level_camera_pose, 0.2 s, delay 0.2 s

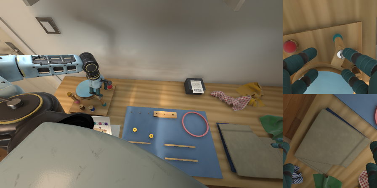R 542 431 6, 0 100 0, -52 0 85, 112, tips 19 -66 131, 19 66 131, -19 66 131, -19 -66 131. L -248 538 369, -9 100 2, -30 0 -96, 36, tips 19 26 131, 19 -26 131, -19 -26 131, -19 26 131. Base. Head 29 57. Camera 713, 0 84 54, 100 0 0
R635608251500600500448500585112t500500500i500500500m500500500r500500500 L438634342491600502470500404036t500500500i500500500m500500500r500500500 B500500500 E500500

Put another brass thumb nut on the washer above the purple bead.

L463638336492600503459499409036i500501500 E500499
